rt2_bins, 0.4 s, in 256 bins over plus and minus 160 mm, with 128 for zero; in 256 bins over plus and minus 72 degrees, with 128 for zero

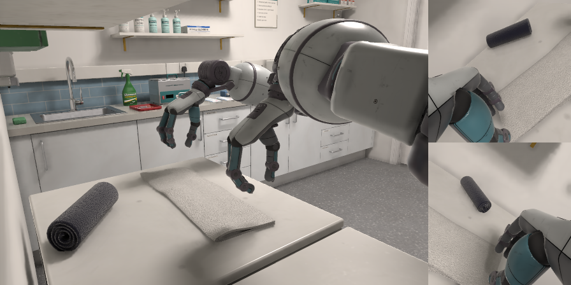R 892 -118 955, 10 10 -99, 71 69 14, 36, tips 21 30 153, 30 86 155, 6 87 155. L 634 160 953, -12 -7 -99, -82 -56 14, 36, tips 21 -30 153, 30 -86 155, 6 -86 154. Camera 590 792 1200, 20 -95 -26, -98 -20 -3

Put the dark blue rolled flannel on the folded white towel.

0 128 128 133 128 128 128 178 128 128 128 128 128 128 128 128 128 128 128 133 128 128 128 177 128 128 128 128 128 128 128 128 128
